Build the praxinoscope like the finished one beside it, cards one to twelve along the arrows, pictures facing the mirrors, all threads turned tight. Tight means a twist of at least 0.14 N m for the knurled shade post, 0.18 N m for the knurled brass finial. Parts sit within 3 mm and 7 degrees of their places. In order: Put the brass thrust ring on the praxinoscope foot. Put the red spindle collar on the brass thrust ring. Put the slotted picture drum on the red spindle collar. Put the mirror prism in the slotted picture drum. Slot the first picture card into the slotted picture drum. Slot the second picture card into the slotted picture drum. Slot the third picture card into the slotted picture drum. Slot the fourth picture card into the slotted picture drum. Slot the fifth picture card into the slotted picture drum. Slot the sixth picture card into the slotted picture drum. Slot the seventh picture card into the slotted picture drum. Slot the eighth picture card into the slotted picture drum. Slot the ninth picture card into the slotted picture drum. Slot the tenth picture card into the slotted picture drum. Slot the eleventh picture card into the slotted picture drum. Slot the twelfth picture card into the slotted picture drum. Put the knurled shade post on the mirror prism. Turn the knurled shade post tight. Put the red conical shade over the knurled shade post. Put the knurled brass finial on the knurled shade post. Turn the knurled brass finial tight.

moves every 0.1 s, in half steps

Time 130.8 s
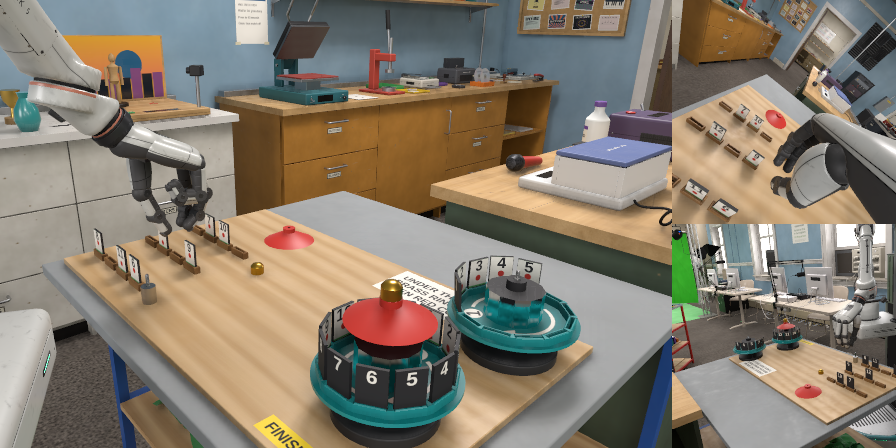C520 R428581477507600507573490568016t522548677i533585678m509585678r486557594l469555584e396453369

R401512486
R416532489497502504500
R440552493497502504500
R470558495
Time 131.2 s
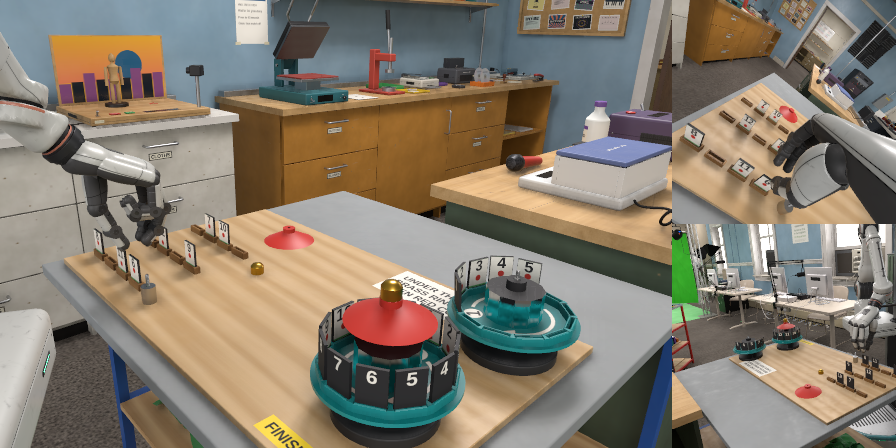C520 R412590475507600506574491567016t522548677i533585678m509585678r486557594l469555584e393454373

R493552495499502503500
R501538497
R502524499
R502512499
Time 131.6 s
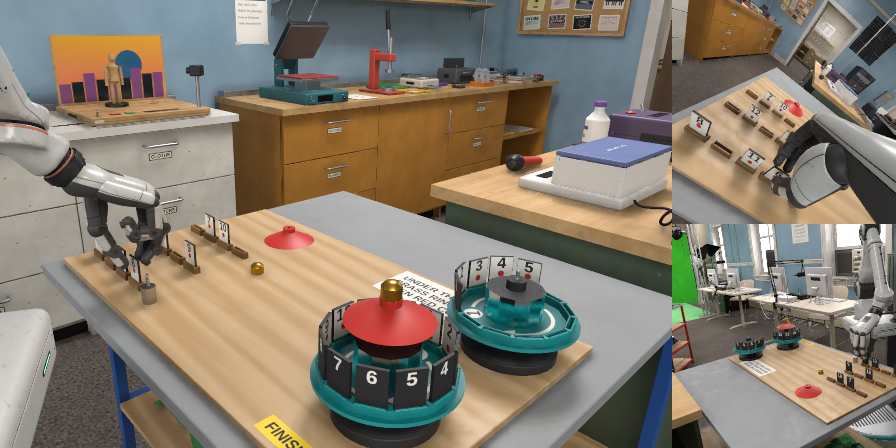C520 R411597475506600506575492566016t522548677i533585678m509585678r486557594l469555584e392456380

hold
R501500497
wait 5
R504500498
hold
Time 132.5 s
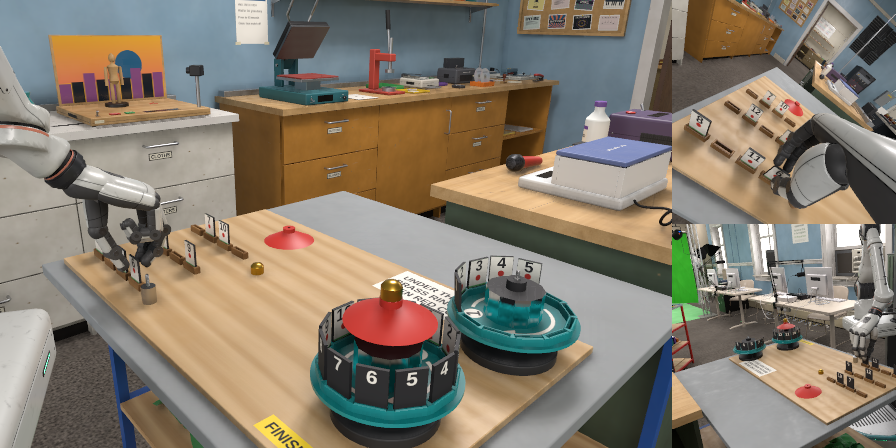C520 R411598475506600506575492566016t522548677i533585678m509585678r486557594l469555584e392456381

hold
Rt500501500i500499500m500499500
Rt500505500i500494500m500495500
hold
Rt500505500i500494500m500495500
